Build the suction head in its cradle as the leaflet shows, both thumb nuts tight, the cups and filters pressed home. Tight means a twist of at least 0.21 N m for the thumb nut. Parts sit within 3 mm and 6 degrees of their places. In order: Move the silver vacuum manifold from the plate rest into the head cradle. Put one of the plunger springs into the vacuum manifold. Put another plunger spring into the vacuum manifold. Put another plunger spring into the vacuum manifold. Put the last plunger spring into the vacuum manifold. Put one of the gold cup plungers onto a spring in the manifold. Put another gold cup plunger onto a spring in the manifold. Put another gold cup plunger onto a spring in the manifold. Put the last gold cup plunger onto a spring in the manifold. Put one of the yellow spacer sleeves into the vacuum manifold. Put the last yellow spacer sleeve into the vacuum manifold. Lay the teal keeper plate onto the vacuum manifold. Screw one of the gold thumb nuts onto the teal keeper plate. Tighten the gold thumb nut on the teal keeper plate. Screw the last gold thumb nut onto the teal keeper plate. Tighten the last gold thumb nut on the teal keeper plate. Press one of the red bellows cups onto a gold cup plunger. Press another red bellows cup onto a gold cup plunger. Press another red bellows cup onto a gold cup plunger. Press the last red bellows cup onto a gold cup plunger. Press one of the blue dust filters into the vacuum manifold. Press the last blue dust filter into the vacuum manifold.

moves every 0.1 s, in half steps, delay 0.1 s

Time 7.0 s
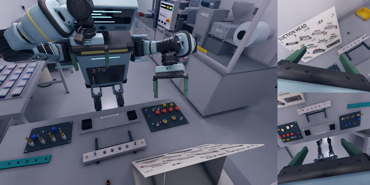C539 R454571374500600500405500470110e386551373 L534588350501570428416540537110e579568449

L462458461451550459500e508508510
L465436466443548455500e508510510
L465416477437548449500e509508515
L462408488434546444500
L454408503433544439500
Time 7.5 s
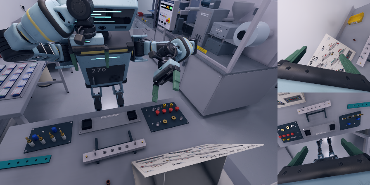C539 R454571374500600500405500470110e386552373 L524574340484531406464587535110e580570452

L448416520434542436500
L444430535432542433500
L439442546431540431500
L438460556432538429500
L438478567432538427500
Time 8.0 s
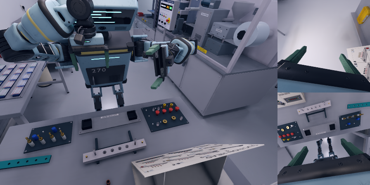C539 R454571374500600500405500470110e386552373 L509553347451491413529592474110e582572455

L440496573434538427500
L445516577434538427500
L455536577436538428500
L466554576438538428500
L477566573440540427500
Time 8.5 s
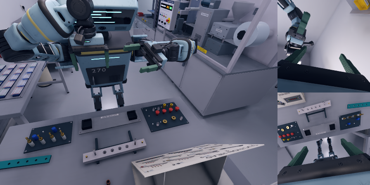C539 R454571374500600500405500470110e386552373 L494555367417493445553523418110e584572459

L489578567444540428500
L505586561449540431500
L519590556453540434500
L533590550459540436500
L545590542463540435500
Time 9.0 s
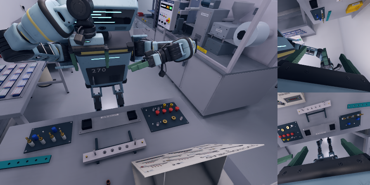C539 R454571374500600500405500470110e386552373 L493577385409532473509452413110e585573463

L555584537468540438500
L562578532474538442500
L569572528478536443500
L574564525483536446500
L577554522488534449500
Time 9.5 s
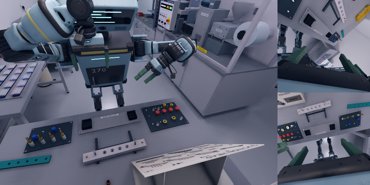C539 R454571374500600500405500470110e386552373 L508600395433573487448442438110e586574466

L576544519491530454500
L574536517492526457500
L570528516496524460500
L566520515499520463500
L561516513500518467500
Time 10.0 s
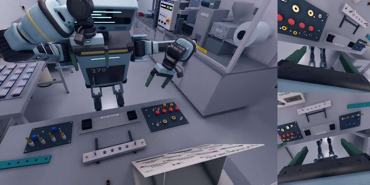C539 R454571374500600500405500470110e386552373 L529611400468594494413468462110e586574468

L552512513501516471500
L547508512502514476500
L539504508503510480500
L533502506504508483500
L525502506503506486500
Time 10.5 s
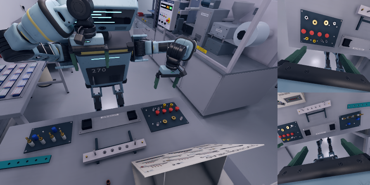C539 R454571374500600500405500470110e386552373 L544614403492600498403492475110e587574470

L517500504502504492500
L510500502501502496500
L504500501
L500500500500500498500
L500500500
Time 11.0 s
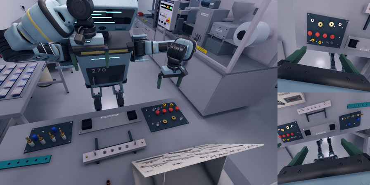C539 R454571374500600500405500470110e386552373 L548614405499600500402500479110e587574470

hold
R500502500
R505516503500502500500e498496501
R512536509500506500500e491492504 Le502508500
R515560512500512500500e486488507
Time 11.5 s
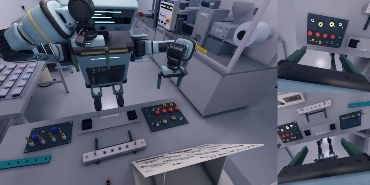C539 R455573375500600500404500471110e386551373 L548614404500600500402500479110e587574470

R515580512500516500500e488502499
R514588512500516500500e495522488
R514592510500516498500e498534483
R514594510500516498500e500536484
R512594511500516500500e504536484
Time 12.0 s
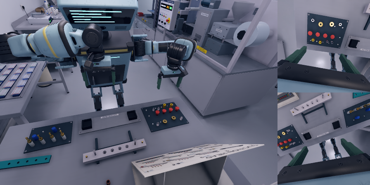C539 R459596378500600500401500485110e384554371 L548615405500600500402500479110e587575469

R512594511500516500500e506536485
R512594509500516500500e509548482
R512586509500514500500e513550483
R512580509500512498500e512544486
R509560506500510498500e508530492
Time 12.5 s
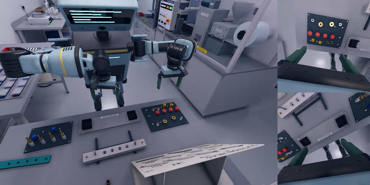C539 R462622380500600500400500500110e387566367 L548614404500600500402500479110e587575469

R505542505500508500500e507518496
R503522503
hold
hold
hold
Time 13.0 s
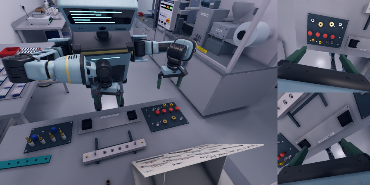C539 R464630381500600500400500505110e388571366 L548614405500600500402500479110e587575469

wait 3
R503500486500508500460
R507502473500518500460
R512504460500526500460
R515504450500532500468
R516504446500536500500
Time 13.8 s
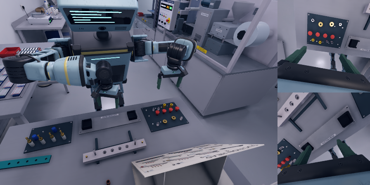C539 R465630376500600500401500517077e389571365 L548614405500600500402500479110e587575469

R516506444500536500500
R516506444500536500500
R516506444498536500500
R518506445498536500500
R518506447500534500500e524502502
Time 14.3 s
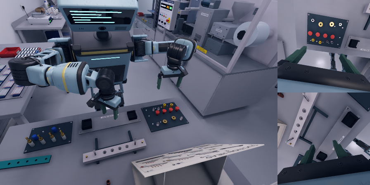C539 R470631361500600501413500550060e393573365 L548614405500600500402500479110e587575469

R516508446500534500500e528498503
R516508444498536500500e526506503
R516510444498536500500e531514502
R516510446498536500500e530510504
R516512446498536500500
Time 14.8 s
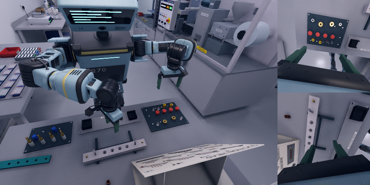C539 R475634346500600501435499576060e401575366 L548614405500600500402500479110e587575469

R518514447500536500500
R517516451500534500500
R513522458498530500500
R508522469498524500500
R504516483498516500500
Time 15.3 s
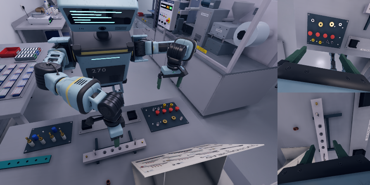C539 R479638332500600501463499593060e411580368 L548614404500600500402500479110e587575469

R501510494498508500500
hold
R500500500500500500500
hold
hold
hold
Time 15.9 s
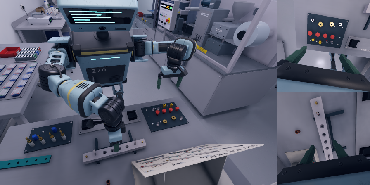C539 R480640330500600500470500596060e413581368 L548614405500600500402500479110e587575469

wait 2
R500520500
R500538502
R499550504
R499552504
R499554504
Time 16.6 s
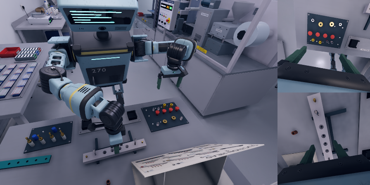C539 R480647330500600500470500596060e413585368 L548614405500600500402500479110e587575469

R499550504
R500542502
R502534500
R500518500
hold
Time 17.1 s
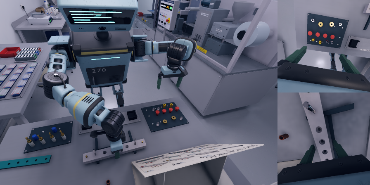C539 R480660331500600500470500596060e414592368 L548614405500600500402500479110e587575469

hold
hold
R500500500500500500460
R500500500500500500460
R500500500500500500460
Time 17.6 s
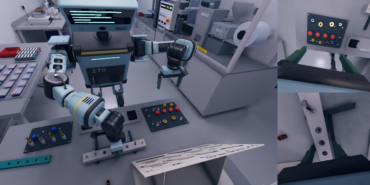C539 R480661331500600500470500596050e413592368 L548614405500600500402500479110e587575469

R500500500500500500460
R500500500500500500490
R500500500500500500490
R500500500500500500490
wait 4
R500486500
R499472504
R495458521
R489454545
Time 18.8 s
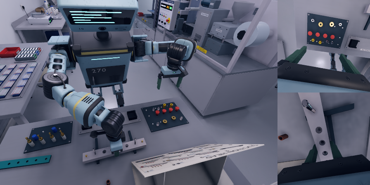C539 R479659331500600500470500596040e413591368 L548615404500600500402500479110e587575469

R481460565
R475472580e447464490 L500500502
R473480590e450468493
R472484592502500500500e458476495
R472490594e464482497
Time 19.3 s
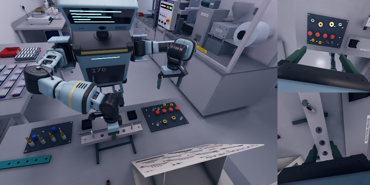C539 R474650350500600499471500596040e400582365 L548614404500600500402500479110e587574470

R472492592e469484498
R473496590e475484500
R475502580e485490500
R481506559e492498500
R488506538502500499500e494498500
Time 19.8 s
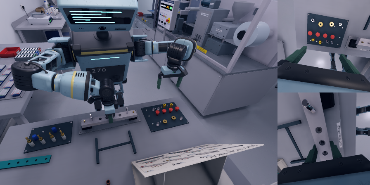C539 R466650374499600500471500596040e392578364 L548614405500600500402500479110e587575470

R495502519
hold
hold
hold
hold
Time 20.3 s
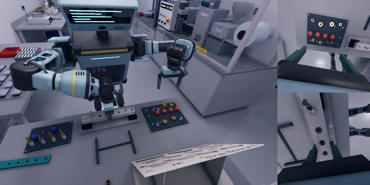C539 R464652379500600501471499596040e391578364 L548615405500600500402500479110e587574470

R500496500
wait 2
R502508500
R502520500500500502500
R500522500
R500516500
R500512500
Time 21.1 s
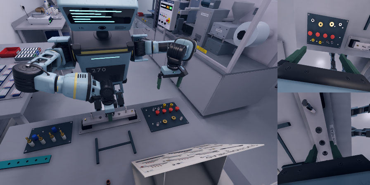C539 R465656378499600500471499596040e392580364 L548615405500600500402500479110e587574470

R500512500
hold
hold
R500502500500500500520
hold
